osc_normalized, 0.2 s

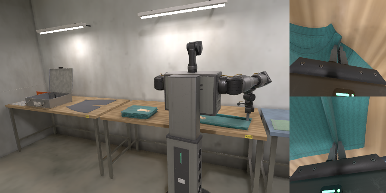R 614 -325 15, -1 -1 -100, 100 -2 -1, 5. L 635 286 15, 0 0 -100, 100 -2 0, 5. Base. Camera -1199 -413 646, 82 53 -23, 54 -84 -6

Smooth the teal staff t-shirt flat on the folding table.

[-0.025, -0.002, 0.051, 0.000, 0.000, 0.000, 0.87, -0.027, 0.002, 0.054, 0.000, 0.000, 0.000, 0.88, 0.000, 0.000, 0.000]
